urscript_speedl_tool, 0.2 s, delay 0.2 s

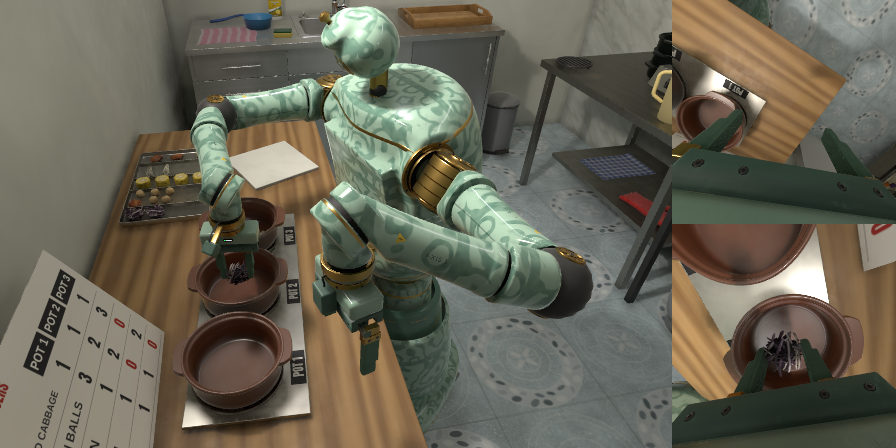R -218 682 746, 1 100 1, -100 1 -3, 45. L 11 541 454, 0 100 0, 45 0 -89, 110. Base. Camera 794, -1 60 80, 100 1 0

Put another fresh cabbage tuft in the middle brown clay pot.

speedl(in_tool([0.002, -0.004, 0.102, 0.00, 0.00, 0.00]), a=5) # right
rq_move(153) # right
speedl(in_tool([0.000, 0.000, 0.000, 0.00, 0.00, 0.00]), a=5) # left
rq_move(0) # left
set_base([0.000, 0.000, 0.00])
